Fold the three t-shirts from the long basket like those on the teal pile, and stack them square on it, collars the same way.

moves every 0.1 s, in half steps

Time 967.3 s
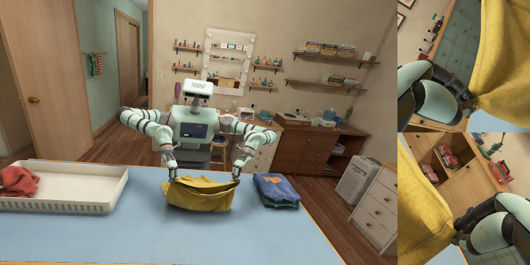C524 R483627410499598482545484412000t512537603i521546606m504541604e411584477 L561626416500597476565518573000t514462601i517450604m504451604e621602499

R483448532 L491450518499494502500
R482450534 L491450518499492502500
R484450534t503513495i496487495m500498499 L489448517499492502500
R484448534t502511495i496489495 L487448516499494502500
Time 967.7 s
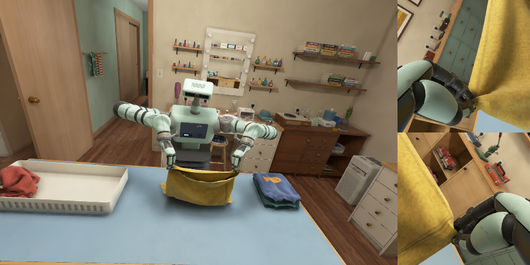C524 R480616417500598482545484412000t512537603i521546606m504541604e406579483 L559615419500597475561520577000t514462601i517450604m504451604e620596500

R486452535t503513495i496487495e487474523 L488452523497494501500
R491456539500500500500t503512495i497488495 L493456534496498500500
R495456543498500499500t503506498i498491497m499500500 L496456542496500500500
R497456544497500501500 L497458544496500500500
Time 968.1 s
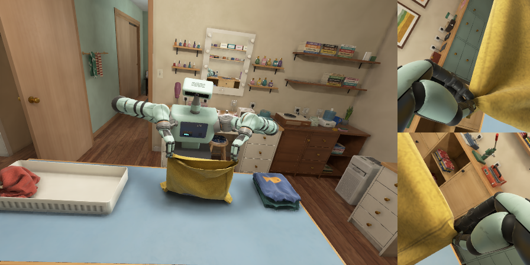C524 R477606426500598481545483412000t511537603i519546606m504542604e402574488 L557606426500596473559522578000t514462601i517450604m504451604e621591503

R498456542497500501500t503508497i498490496m500499499 L497456544496500500500
R498458542498500499500t503507498i498491497m500499500 L495456543496500499500
R497456544498500499500 L495456543496500499500
R495456543498500499500 L495456543496500500500
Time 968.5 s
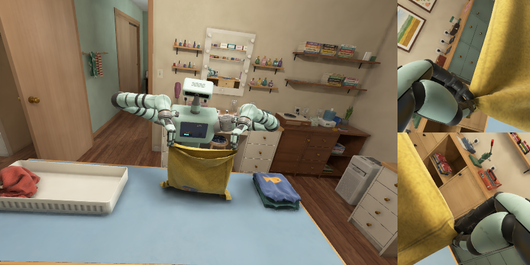C524 R477597435500598479545481412000t510536604i518546606m503543605e400570493 L557596435500595469559525577000t514462601i517450604m504451604e623586508

R498458542497500501500 L495456543
R498458542497500501500 L497456544498500499500
R496456542498500499500m500498499 L498456542496500499500
R495456543498500499500 L496456542496500500500
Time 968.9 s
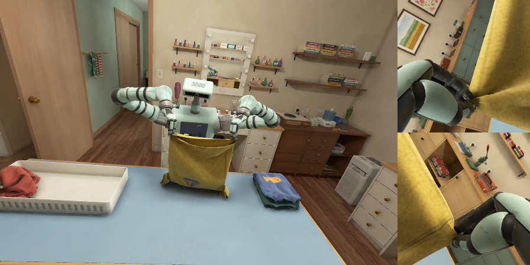C524 R476588444500597477545479413000t510536604i518546606m503542605e398566498 L556587444501594466559527576000t514462601i517450604m504451604e624581513

R495456543497500501500 L495458543496500500500
R496456542497500501500 L495460543496500500500
R498458542496500499500 L495460543496500500500
R497458544 L495460543496502499500
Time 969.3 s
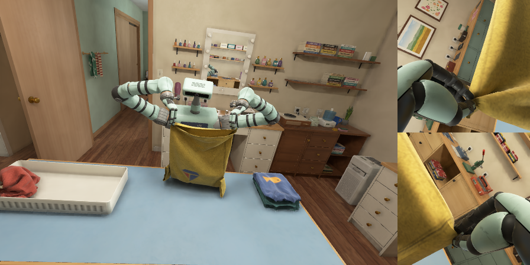C524 R476579453500597474545477414000t510536604i518546606m503542604e397563503 L555578453500593462559530575000t514462601i517450604m504451604e625577517

R494458543498500499500 L495458543496500499500
R494458541497500501500 L497458544496500500500
R495458543497500501500 L497460544496500500500
R497458544498500499500 L497460544496500499500
